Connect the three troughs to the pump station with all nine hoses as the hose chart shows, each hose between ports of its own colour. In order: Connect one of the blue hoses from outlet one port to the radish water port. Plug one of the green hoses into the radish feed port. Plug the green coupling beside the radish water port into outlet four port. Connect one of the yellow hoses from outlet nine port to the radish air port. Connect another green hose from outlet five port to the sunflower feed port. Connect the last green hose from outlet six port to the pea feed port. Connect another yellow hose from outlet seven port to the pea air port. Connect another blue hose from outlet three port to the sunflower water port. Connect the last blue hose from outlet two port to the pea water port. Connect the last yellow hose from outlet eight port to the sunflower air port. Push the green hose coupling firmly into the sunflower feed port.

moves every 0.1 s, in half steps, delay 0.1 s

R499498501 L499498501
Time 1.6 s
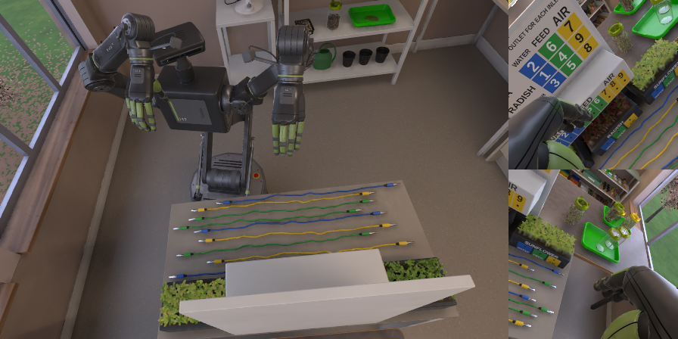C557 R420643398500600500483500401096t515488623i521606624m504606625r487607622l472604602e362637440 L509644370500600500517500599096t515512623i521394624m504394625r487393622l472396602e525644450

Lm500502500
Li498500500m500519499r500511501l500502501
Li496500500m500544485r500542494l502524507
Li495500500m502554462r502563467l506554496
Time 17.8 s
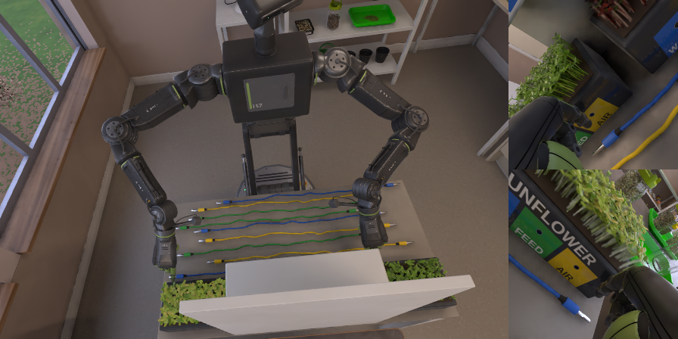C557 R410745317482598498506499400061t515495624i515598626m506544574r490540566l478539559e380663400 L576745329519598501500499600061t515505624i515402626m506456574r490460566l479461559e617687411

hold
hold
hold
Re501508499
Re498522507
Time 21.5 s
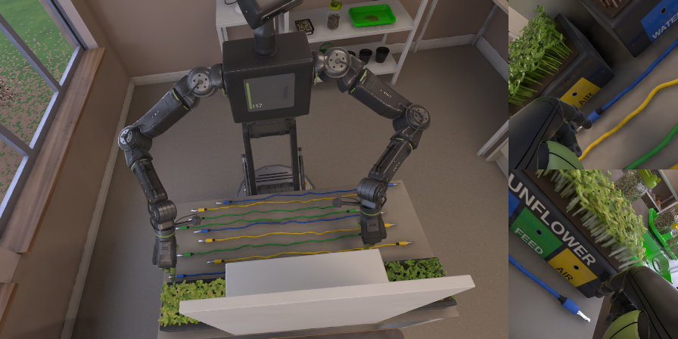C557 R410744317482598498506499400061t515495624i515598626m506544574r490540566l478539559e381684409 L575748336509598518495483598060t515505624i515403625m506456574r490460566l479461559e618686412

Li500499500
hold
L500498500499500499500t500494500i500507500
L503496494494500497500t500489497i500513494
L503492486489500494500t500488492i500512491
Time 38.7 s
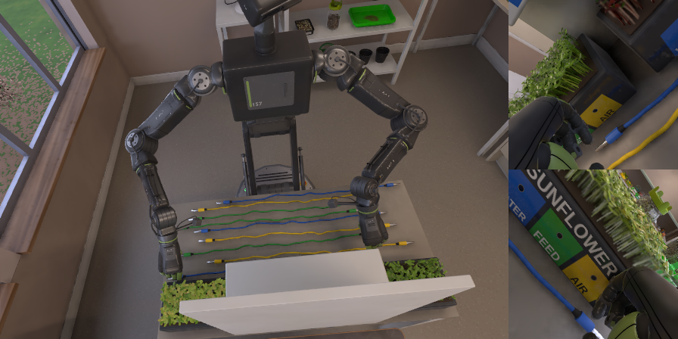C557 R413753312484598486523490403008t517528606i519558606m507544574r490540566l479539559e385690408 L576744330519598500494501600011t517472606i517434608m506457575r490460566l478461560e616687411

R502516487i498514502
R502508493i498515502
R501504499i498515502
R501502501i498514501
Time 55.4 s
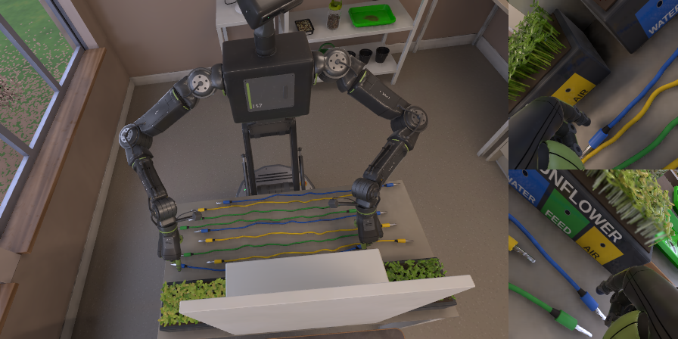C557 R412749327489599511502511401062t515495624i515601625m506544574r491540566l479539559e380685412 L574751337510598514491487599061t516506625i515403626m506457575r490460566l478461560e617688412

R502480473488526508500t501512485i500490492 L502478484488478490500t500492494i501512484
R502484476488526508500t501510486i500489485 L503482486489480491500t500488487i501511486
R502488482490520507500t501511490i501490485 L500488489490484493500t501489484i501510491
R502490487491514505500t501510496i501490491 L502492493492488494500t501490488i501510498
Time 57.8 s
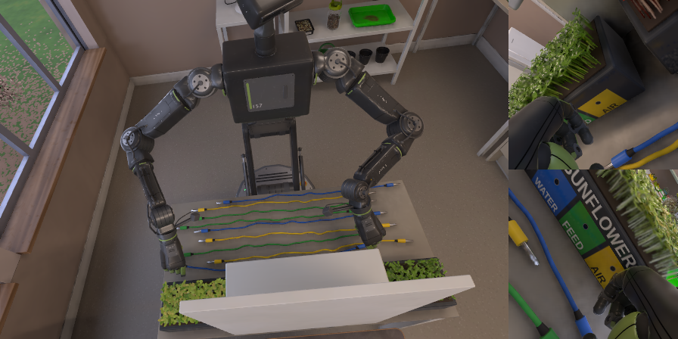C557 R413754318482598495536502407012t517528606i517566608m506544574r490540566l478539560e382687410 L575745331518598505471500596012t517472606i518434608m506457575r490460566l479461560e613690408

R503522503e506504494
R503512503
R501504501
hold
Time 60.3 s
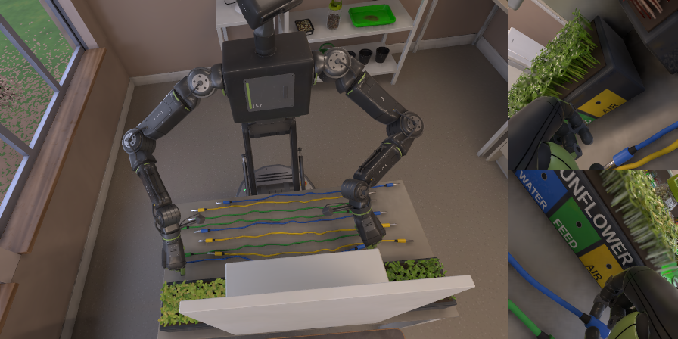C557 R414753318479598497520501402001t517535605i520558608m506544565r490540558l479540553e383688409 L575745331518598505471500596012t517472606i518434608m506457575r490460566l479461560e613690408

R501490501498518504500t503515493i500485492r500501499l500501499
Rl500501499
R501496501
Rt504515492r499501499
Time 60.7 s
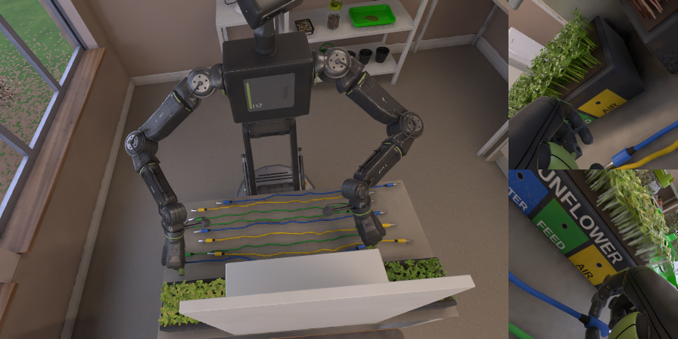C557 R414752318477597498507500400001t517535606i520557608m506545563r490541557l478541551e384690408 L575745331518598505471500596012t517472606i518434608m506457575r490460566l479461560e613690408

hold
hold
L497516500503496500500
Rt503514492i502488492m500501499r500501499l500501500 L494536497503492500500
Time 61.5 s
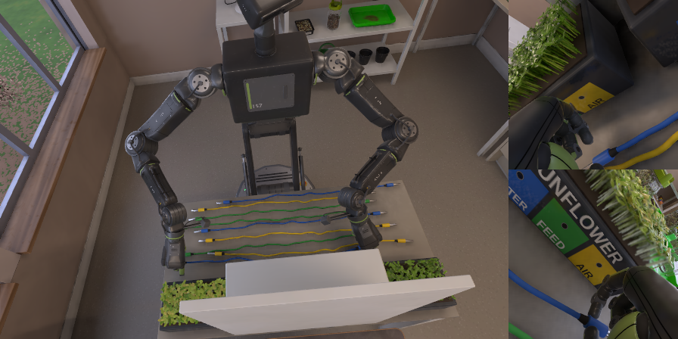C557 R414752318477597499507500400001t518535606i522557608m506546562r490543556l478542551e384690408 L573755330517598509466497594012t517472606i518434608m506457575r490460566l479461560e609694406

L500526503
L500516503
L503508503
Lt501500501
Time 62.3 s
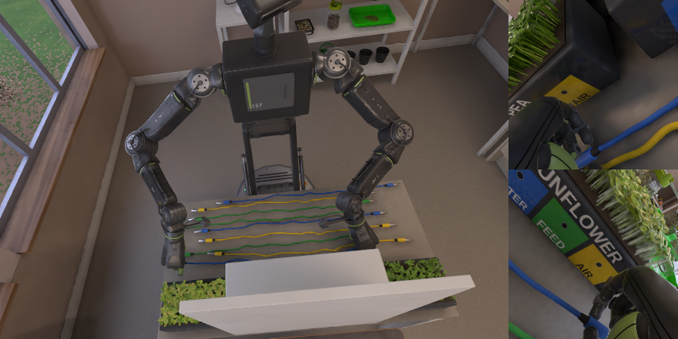C557 R414752318477597499507500400002t519534606i520557608m506546562r490543556l478542551e384690408 L573760330516598509466497594011t516472605i518434608m506457575r490460566l479461560e607696406

L504500502t501501501
L504496502i500505500
L503494503i501505500
Li501505500
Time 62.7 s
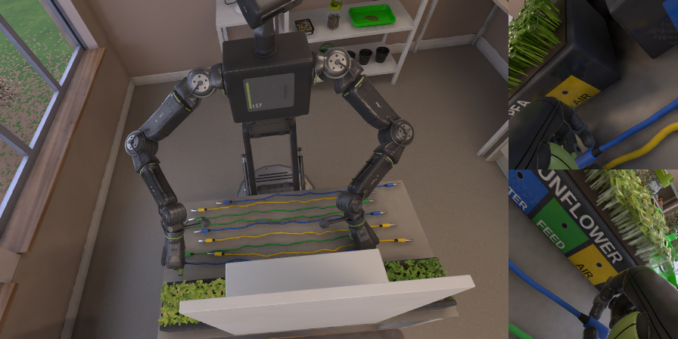C557 R414752318477597499507500400002t519535606i520557608m506546562r490543556l478542551e384690408 L573760330516598509466497594010t517472606i518438608m506457575r490460566l479461560e607696406

L501496501i500505500
Li500505500
Li501505500
L500496503i501505499
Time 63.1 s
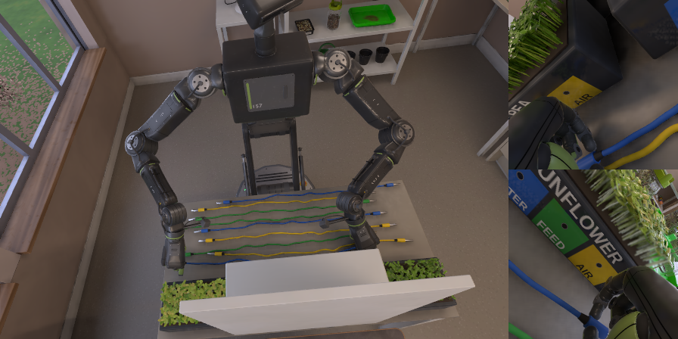C557 R414752318477597499507500400002t519535606i520557608m506546562r490543556l478542551e384690408 L573760330516598509466497594007t517473606i519444608m506457575r490460566l479461560e607696406

L500488503i501505499
L500476503500502497500i500505498
L499466501499508493500t500491497i501508495m500500498r500500498l500500499
L496466501499514490500t502481492i504515488m500500497r500500497l500500497
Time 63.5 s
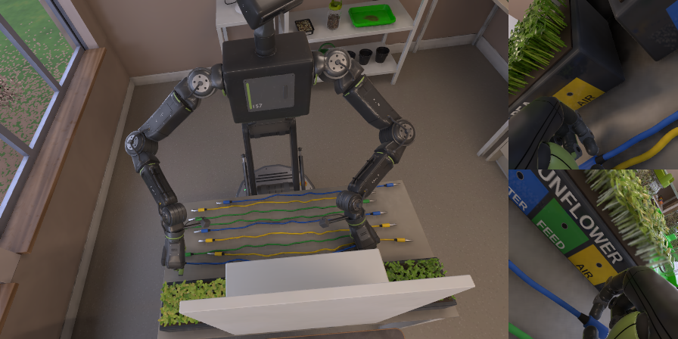C557 R414752318477597499507500400001t519535606i520557608m506546562r490543556l478542551e384690408 L573757330517598509466497594006t517473607i519448608m506457575r490460566l479461560e608695406

L496480501t503474485i506521481m500500497r500500497
L500492500m500500497r500500497l501500497
L501496501500500500500t501473480i506524479m500500497r500500497
Lt501473479i505522483m500500497r500500497l501499498
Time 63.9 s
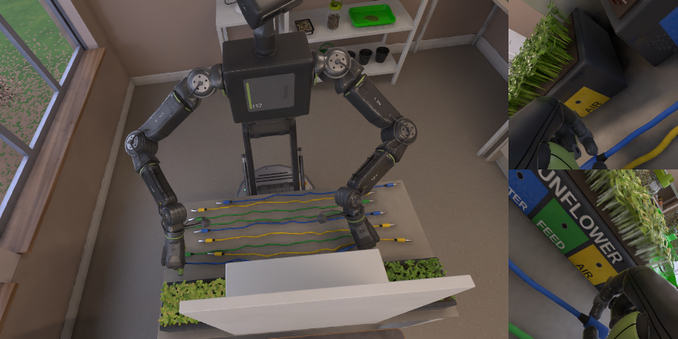C557 R414752318477597499507500400002t519535606i520557608m506546562r490543556l478542551e384690408 L573753330522597508472499596003t519471610i519449607m506457571r490460563l479461557e608694405

Lt501477485i503515490m500500497r500500497l500500498
Lt502478486i504515488m500500497r500500497l500500498
Lt502479487i504516487m500500497r500499497l500500498
Lt502479485m500500497l500499498
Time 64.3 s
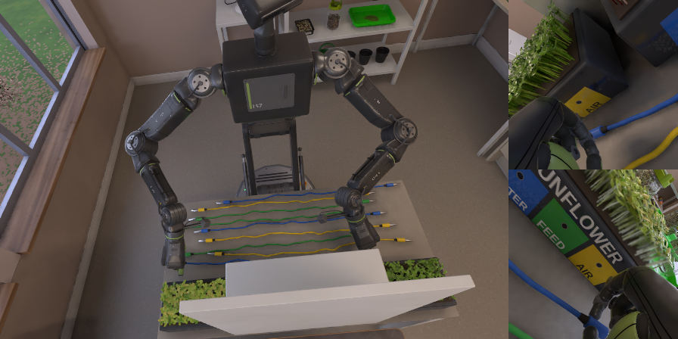C557 R414752318477597499507500400002t519534606i520557608m506546562r490543556l478542551e384690408 L573753330522597508472499596000t519462605i520454605m507457567r490460559l479460554e608693405

Lt502479486
L504486502499502501500t502484490i503510491m500500501r500500501l500500501
L508470503497506506500t500496497i500496498m500500505l501502503
L510462504496508507500t499507501i498483502m500500509r500501506l500501505
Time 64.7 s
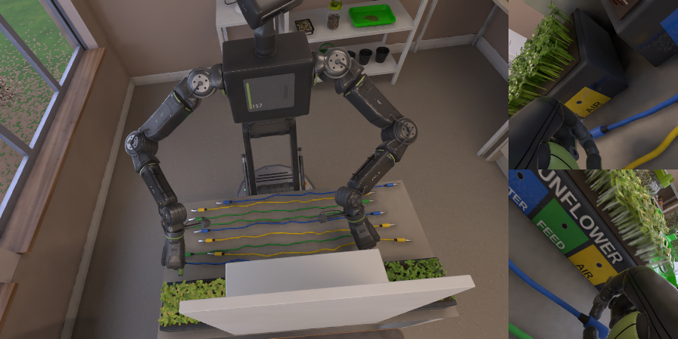C557 R414752318477597499507500400002t519534607i520557608m506546562r490543556l478542551e384690408 L573752330522597507473499596000t519462605i520453605m507457565r491459558l479460552e609693406

L508466506497506506500t499510502i498482503
L506478503498504504500i498487503m500500505l500501503
Lt499505501r500500502l500500502
L501496501500500500500r500500502
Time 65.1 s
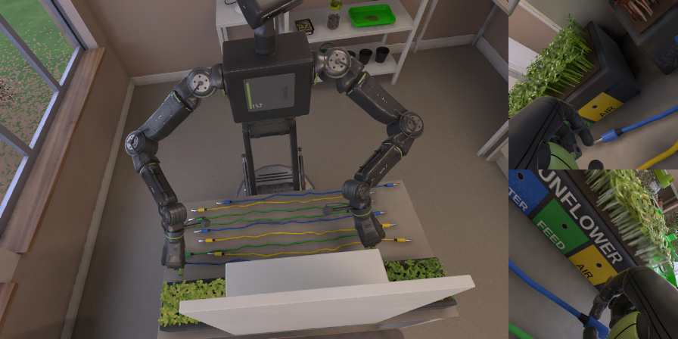C557 R414751318477597499507500400002t519534607i520557608m506546562r490543556l478542551e384690408 L574746330518598504477500597009t518470606i518435607m507457574r491460563l479461557e613690408

Ll500500501e500494494
Lr499500502l500500501
hold
Lt500504500i499496500
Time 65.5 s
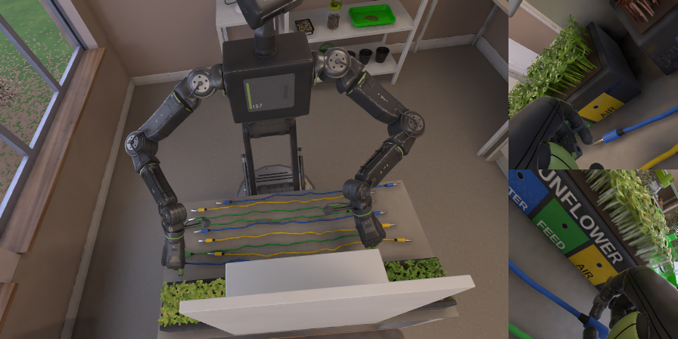C557 R414752318477597499507500400002t519534607i520557608m506546562r490543556l478542551e384690408 L575745330518598504477500597011t517472606i518434607m507457575r490460565l478461559e613689408

L501500501504506504500t498513503i497485504
L501502501511514509500t498518512i497477516
L503504500514518512500t499524517i499467515
L503508500517520512500t501528512i500476508
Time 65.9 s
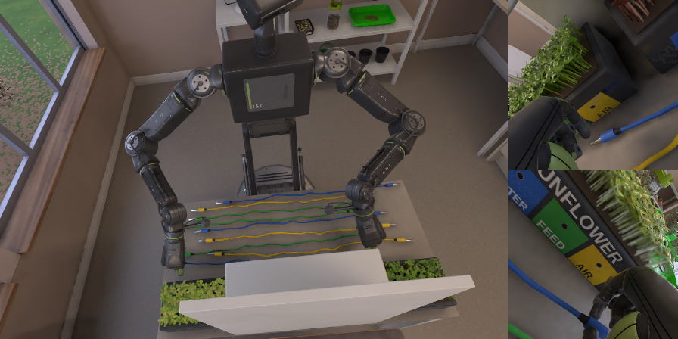C557 R414752318477597499507500400002t519534607i520557608m506546562r490543556l478542551e384690408 L574746330516598507482496598031t516484612i515419616m507457575r490460566l478461559e614688408

L503518500514516512500t500520504i501488500
L503528500508510509500
L501530501t499503499
L500524503
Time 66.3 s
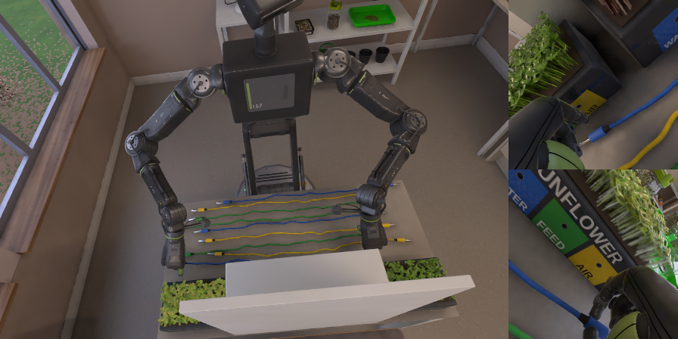C557 R414752318477597499507500400002t519534607i520557608m506546562r490543556l478542551e384690408 L575750330509598515494485599070t516511624i515395624m507457575r490460566l478461559e615688408

L501514510
L500504517
L499498525
L499498531
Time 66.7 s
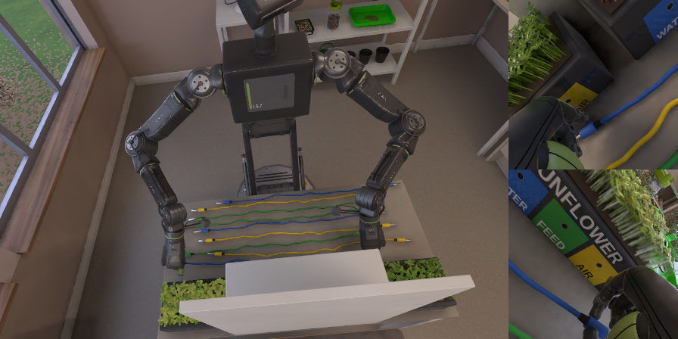C557 R414752318477597499507500400002t519534607i520557608m506546562r490543556l478542551e384690408 L575754332509598515495485599071t515512623i515396624m507457575r490460566l478461559e615689410

L499498531
L499498528
L500490517
L500480503
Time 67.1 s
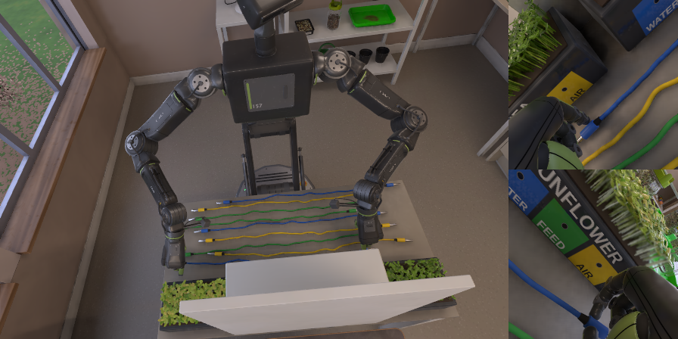C557 R414752318477597499507500400002t519534607i520557608m506546562r490543556l478542551e384690408 L574754338509598515494485599071t515512623i515396624m507457575r490460566l478461559e617689413

L502474487496504496500
L503476477489508494500
L504478472485510493500
L506478472483510491500e499492493
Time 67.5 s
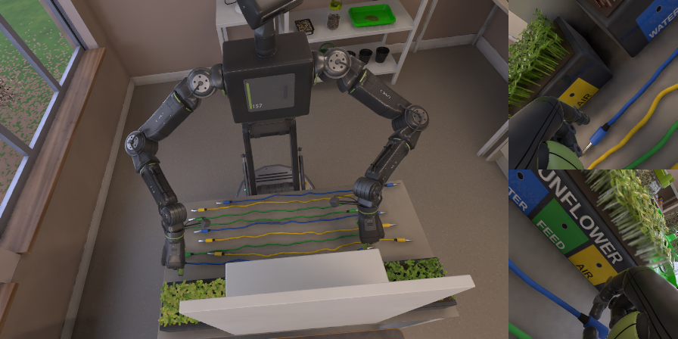C557 R414752318477597499507500400002t519534607i520557608m506546562r490543556l478542551e384690408 L575749336512599511497489599071t515512623i515396624m507457575r490460566l478461559e618688413

L505482476486510491500e499492493
L505486482489508494500e500492494
L503490489493504496500e499498496
hold
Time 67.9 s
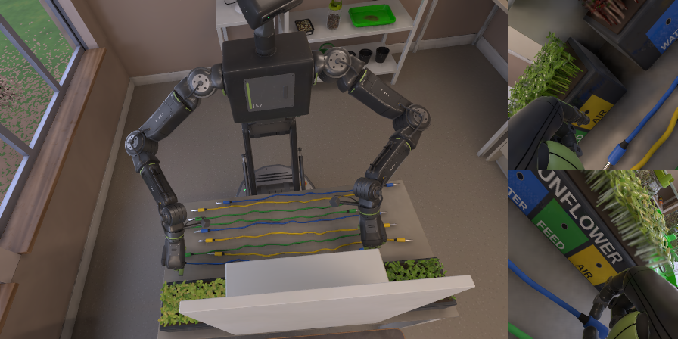C557 R414752318477597499507500400002t519534607i520557608m506546562r490543556l478542551e384690408 L576746329518598500504499600071t515512623i515396624m507457575r490460566l478461559e618686412

hold
hold
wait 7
L499498501
hold
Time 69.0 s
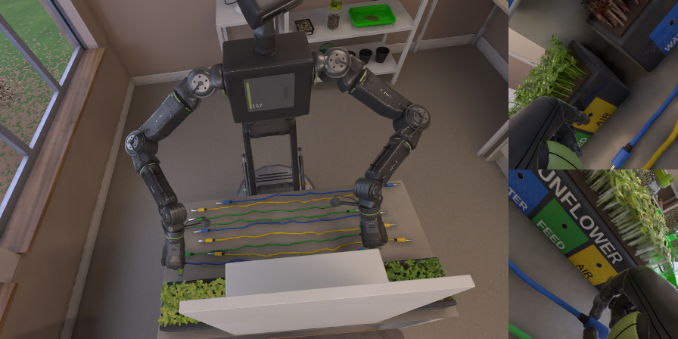C557 R414752318477597499507500400002t519534607i520557608m506546562r490543556l478542551e384690408 L576745329519598499504500600071t515512623i515396624m507457575r490460566l478461559e618686412

hold
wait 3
Rt503512494
hold
hold
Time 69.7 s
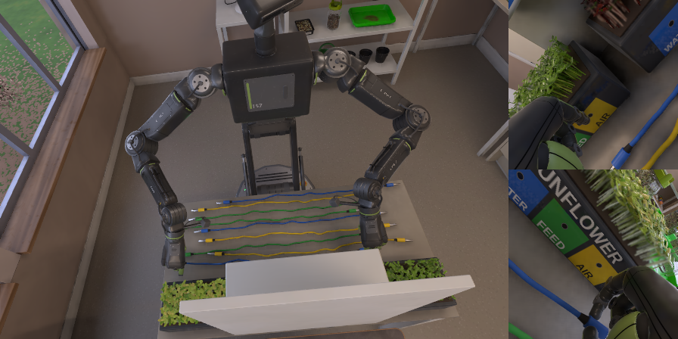C557 R414752318477597499507500400002t519534607i520557608m506546562r490543556l478542551e384690408 L576745329519598499504500600071t515512623i515396624m507457575r490460566l478461559e617686412

hold
hold
L499512499501488501500t500492501i500505501
L497528497501476501500t500484500i500512501
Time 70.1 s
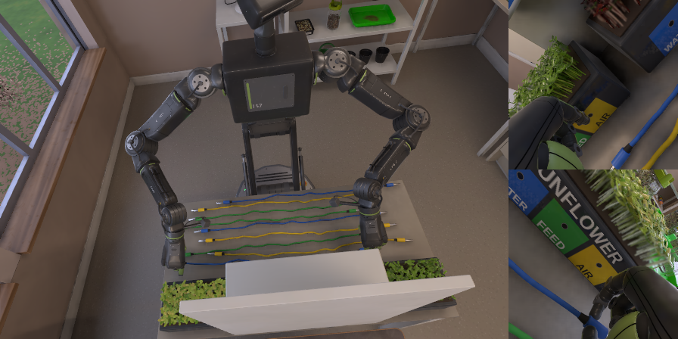C557 R414752318477597499507500400002t520534607i520557608m506546562r490543556l478542551e384690408 L576746329519598499503500600070t515512623i515396624m507457575r490460566l478461559e617686412

L493540496503470500500t500485498i500512500
L493544496504470499500t500488493i500508498
L494544497503480500500t500488486i500510487
L497538500500490500500t501490486i501512483
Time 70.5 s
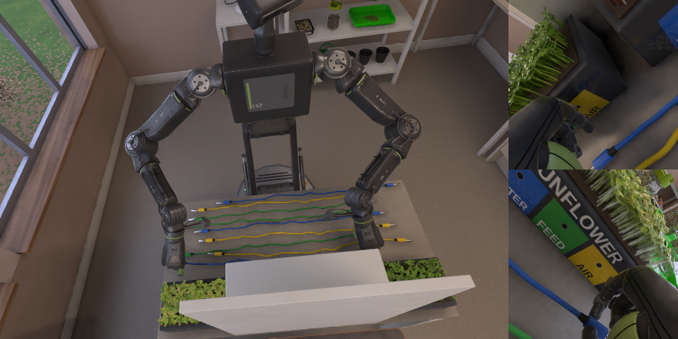C557 R414752318477597499507500400002t520534607i520557608m506546562r490543556l478542551e384690408 L575755328518598506482497598043t515492619i515412624m507457575r490460566l478461559e611692408

L501530501t501489490i501509486
L501520501t501489496i501509494
L503510503t500497500i501510498
L503508500500500500500t500504502i501506499
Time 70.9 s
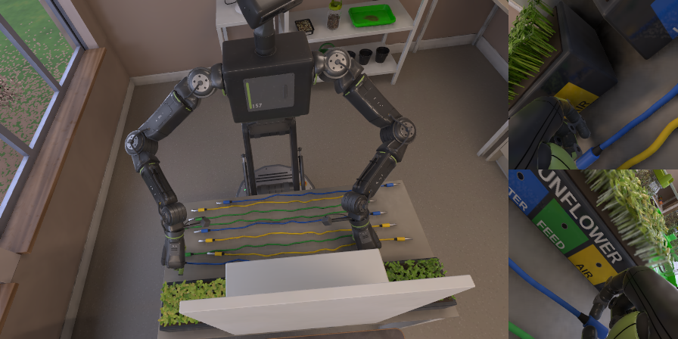C557 R414751318477597498507500400002t520534607i520557608m506546562r490543556l478542551e384690408 L574760328518598507479497598025t515482607i516427608m507457575r490460566l478461559e609695407

Li501505500
Lt502493498i501505498m500500499r500499499l501500499
Lt502492499i500502500r500499500l501500500
Lt502494499i501506499r500500499
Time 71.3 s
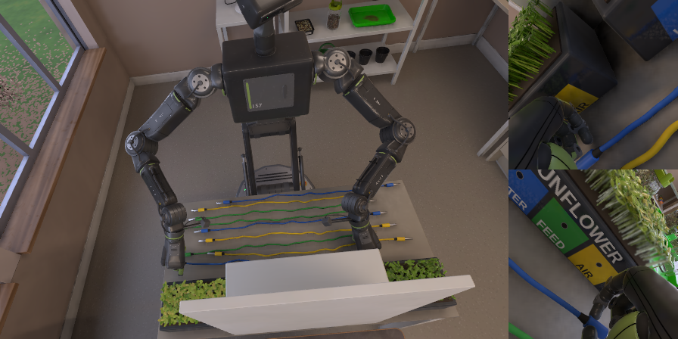C557 R414752318477597499507500400002t520534607i520557608m506546562r490543556l478542551e385690408 L574760327517598507479496598021t515482607i518435607m507457574r490460566l479461559e608695407

L504506502t502487497i502514494m500500497r500500497l500499498
Lt502492499i501507498m500500499r500500499l500500499
Lt501502501i500500503m499500501r500500501l500500501
L501496501i499500505
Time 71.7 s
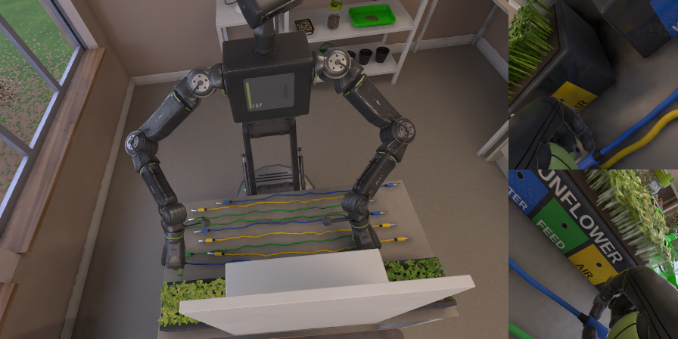C557 R414752318477597499507500400002t520534607i520557608m506546562r490543556l478542551e385690408 L574761328517598507479497598008t516474604i519444604m507457572r490460564l479461558e608695407

L503492503
L501492504i500505500
Li501506499
hold
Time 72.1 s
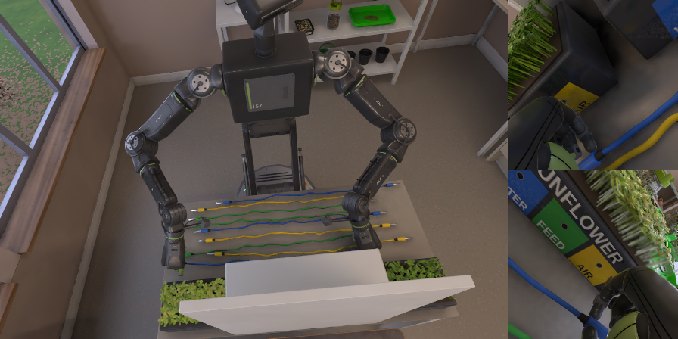C557 R414752318477597499507500400002t520534607i520557608m506546562r490543556l478542551e384690408 L574760328518598507479497598013t516479606i519445608m506457574r490460566l478461559e609695407

L501496501i501505499m500499501
Rt501512494i501489492 Li501504499
Lt501493499i501506497m500500499r500500499l500500499
L500488503t502483495i503512490m500500497r500500497l501500497
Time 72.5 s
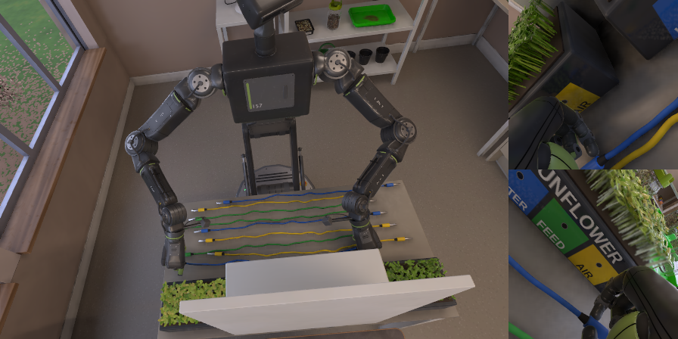C557 R414752318477597499507500400002t520534607i518557608m506546562r490543556l478542551e384690408 L574760328518598507479497598010t517479606i520451607m506456574r490460566l478461559e609695407

L500478503499500499500t502475490i504518484
L497468500499500493500t502475487i505520482m500500497r500500497l501499497
L494464500499500490500t502473483i505521483m500500497r500500497
L496476501499500493500t503477486i503512492m500500497r500500497l500500498
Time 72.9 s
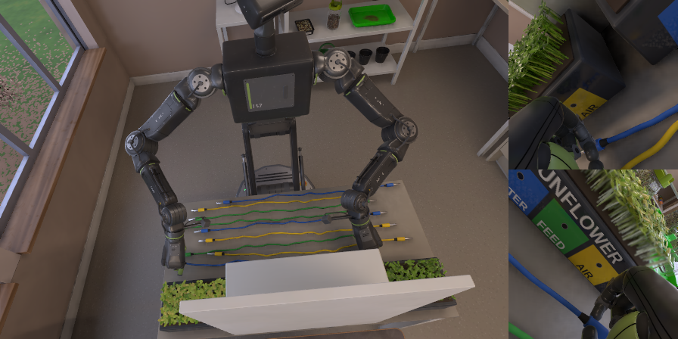C557 R414752318477597499507500400002t520534607i519557608m506546562r490543556l478542551e384690408 L574755327521598506479498598000t518468607i521457602m506457570r490460562l479460556e609694407

L501498501500500500500t503477485i503512491m500500497r500500497l500500498
L501504501i503513488m500500497r500499497l500500498
Lt503479485i504514486m500500497r500499497l500499498
Lt502480487i504515486m500500497l500499498
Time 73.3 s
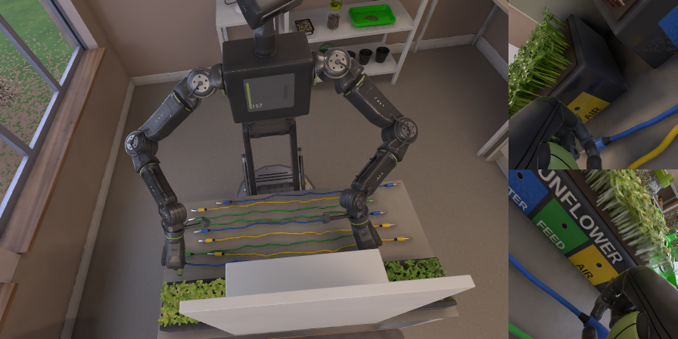C557 R414752318477597499507500400002t520534607i519557608m506546562r490543556l478542551e384690408 L574754327522597506479499598000t518463605i520455605m506456566r490460559l478460553e609694406

Lm500500497r500499498
Lt503480488r500499499
L504488504499500501500t502483490i503512489m500499500r500499500
Rt500512494i502489493 L507470507497500503500t501494496i500499497m500499504r500501504l500500503
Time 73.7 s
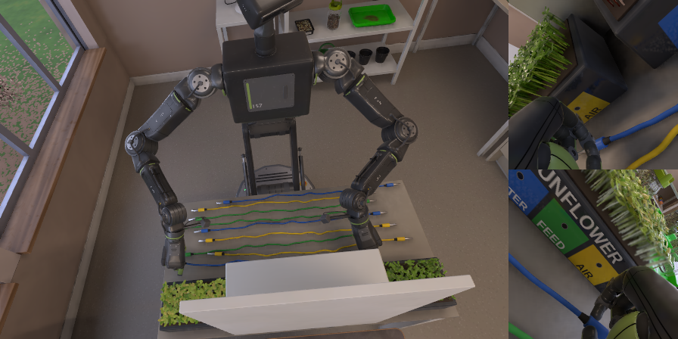C557 R414752318477597499507500400002t520534607i519557608m506546562r490543556l478542551e384690408 L574754327522597506479499598000t518463605i520455605m506456563r490459557l478459552e609694406

L510460510497500506500t500505501i498484501m500500509r500501508l501503504
L510460510497500506500t499509503i497481503m500501506r500500505l501502506
L507472507t500509503m500500503r500500504l500501502
L503488503499500501500t500506501m500500502l500500502
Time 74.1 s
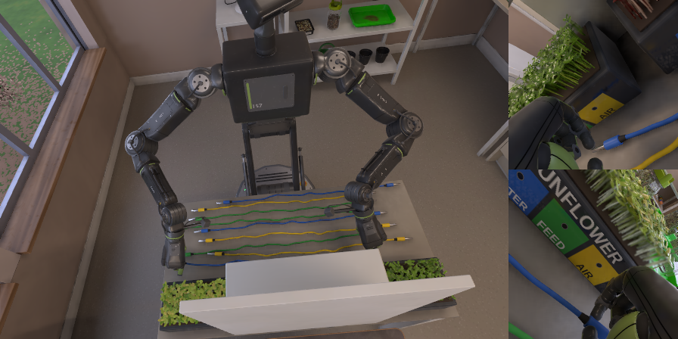C557 R414752318477597499507500400002t520534607i518557608m506546562r490543556l478542551e384690408 L576746329519598504479500598007t517469607i518438607m506456571r490459563l479461557e613691409

Lr500500502l500500502
L501498501t500501499m500500502r500500502
Li500499500m500500502
L500498506504504504500t498511502i498487500
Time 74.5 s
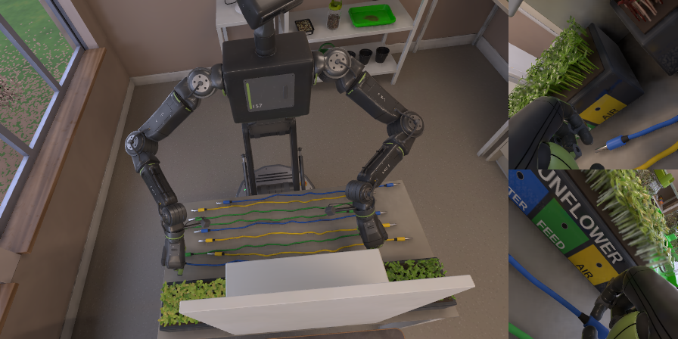C557 R414752318477597499507500400002t520534607i518557608m506546562r490543556l478542551e384690408 L576745329518598503479501598012t518472606i517434608m506456573r490460566l478461559e613690409

L497500508510510507500t497517510i497479513
L498502510515516510500t498523516i498470517
L498506513518518513500t499529513i500473511
L500514511514516512500t501522506
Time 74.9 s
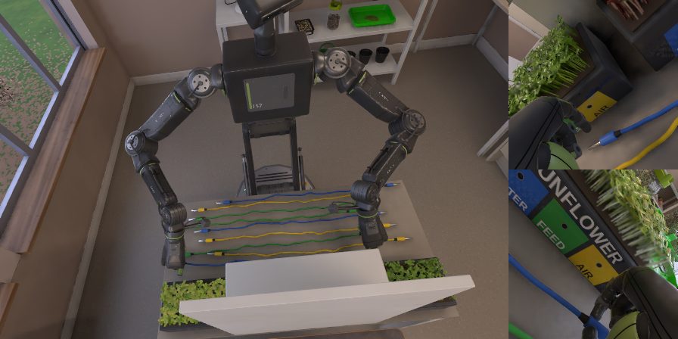C557 R414752318477597499507500400002t520534607i519557608m506546562r490543556l478542551e384690408 L575746331513599511488491599049t515494621i514404624m506456574r490460566l478461559e614689410

L498526507508510509500t500511500
L498530504t500504499
L498526504
Rt499512494 L500516506
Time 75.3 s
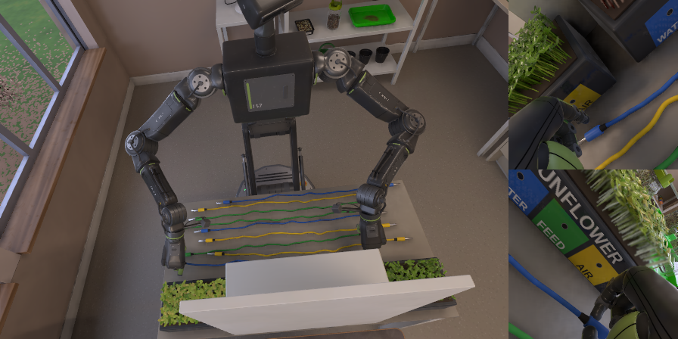C557 R414752318477597499507500400002t520534607i519557608m506546562r490543556l478542551e384690408 L575752332509598515495485599071t515511623i515395624m506456574r490460566l478461559e615689410

L501506513
L499500520
L499498525
L499496525
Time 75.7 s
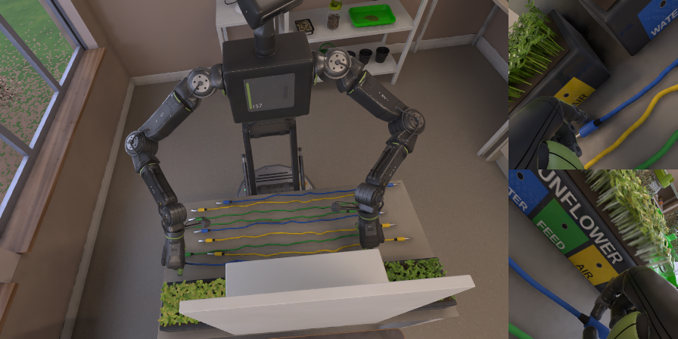C557 R414752318477597499507500400002t519534607i518557608m506546562r490543556l478542551e384690408 L574754335509598515495485599072t515512623i515394624m506456574r490460566l478461559e615690412

L501498524e511492509
L500492517
L498480504
L502474490497504497500
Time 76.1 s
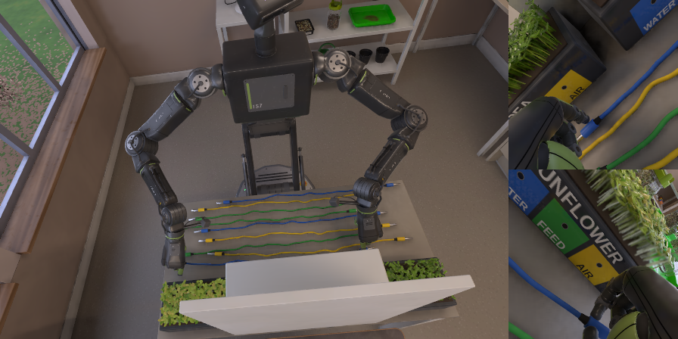C557 R414752318477597499507500400002t519534607i518557608m506546562r490543556l478542551e384690408 L574752339509598515495485599072t515512623i515394624m506456574r490460566l478461559e618689414

L503478477490508493500
L505480473486510491500
L505480473483512491500
L506482475485510493500
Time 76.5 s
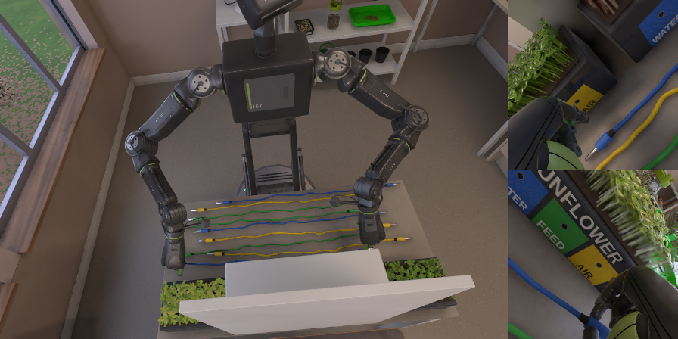C557 R414752318477597499507500400002t519534607i518557608m506546562r490543556l478542551e384690408 L575748333514599507500493600072t515512623i515394624m506456574r490460566l478461559e618688413

L505486479487508495500
L502490487492506497500
hold
L500496500499500499500
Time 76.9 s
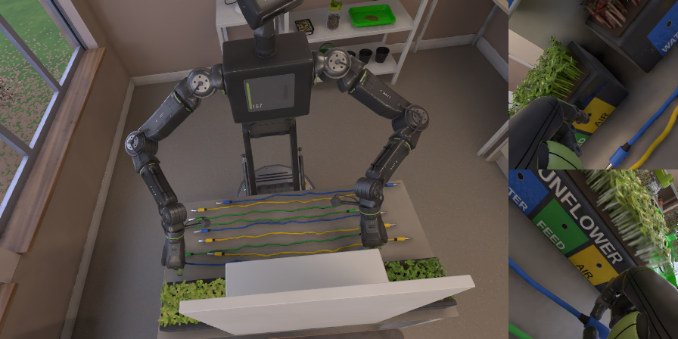C557 R414752318477597499507500400002t519534607i518557608m506546562r490543556l478542551e384690408 L576746329518598498506501600072t515512623i515394624m506456574r490460566l478461559e618688413

hold
L500498503t500498501i500501501
L500504503500494500500t500484501i500511502
L499512499503484500500i500511502
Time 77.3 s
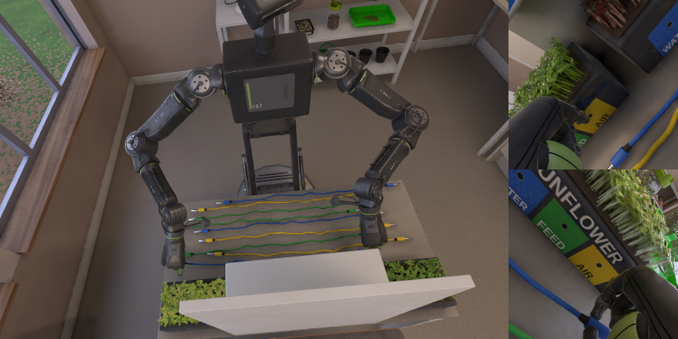C557 R414752318477597499507500400002t519534607i518557608m506546562r490543556l478542551e384690408 L576745329519598498505501600070t515511623i515396624m506456574r490460566l478461559e617688413

L496520496503474500500i500511500
L496524496503470500500i500503498
L496528496503470500500i500502497
L496532496503470500500t500501497i500507487
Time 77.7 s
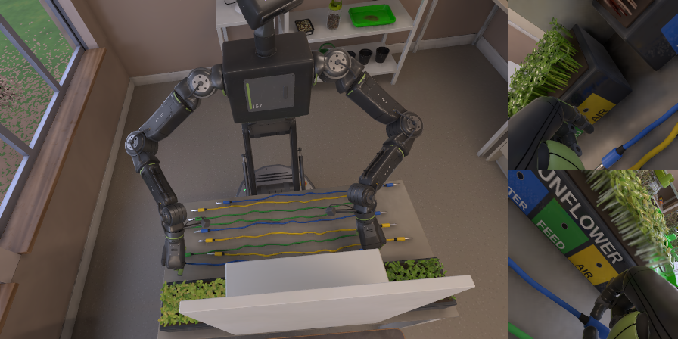C557 R414752318477597499507500400002t519534607i518557608m506546562r490543556l478542551e384690408 L575750328518598504486498599046t516495625i515411626m506456574r490460566l478461559e613692410

L499534499503478500500t500495493i500511482
L500532500t500489484i501510485
L501528501t500490485i501509494
L500520500t500491489i501509499
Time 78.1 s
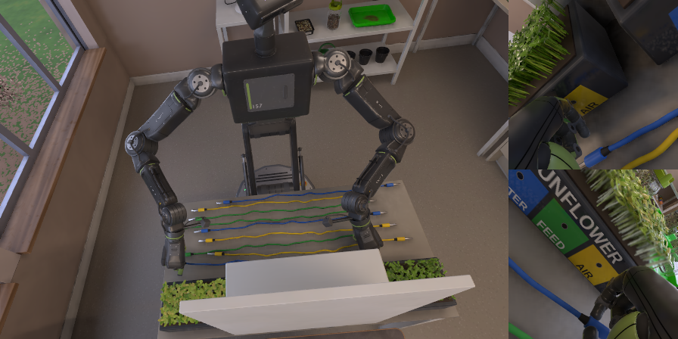C557 R414752318477597498507500400002t519534607i518557608m506546562r490543556l478542551e384690408 L575758328517598508473497596031t516486613i516424608m506456574r490460566l478461559e608696407

L500512500t501490496i501505500
Lt501494499i501505500
Lt501495500i500501500
Lt501496498i501507497m500500499r500500498l500500499
